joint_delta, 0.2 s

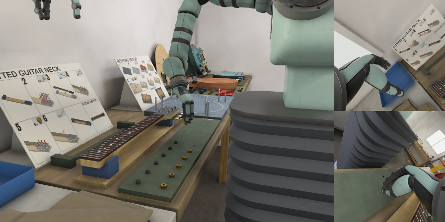R joints 101 36 -144 102 4 33 29, 324 -131 69, 0 0 -100, -57 82 0, 7, tips 13 29 105, 20 47 106, 6 49 106. L joints 77 75 -54 110 102 -95 82, 501 255 388, 0 0 -100, -100 0 0, 70, tips 12 2 105, 18 -80 105, 3 -81 105. Torso joints 383. Base. Camera 77 774 329, 32 -92 -24, -94 -33 0

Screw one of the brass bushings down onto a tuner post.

R496549508474412555530493t501509497i500496498m500495498 L501500500500500500500500t500500500i500500500m500500500 B500500500
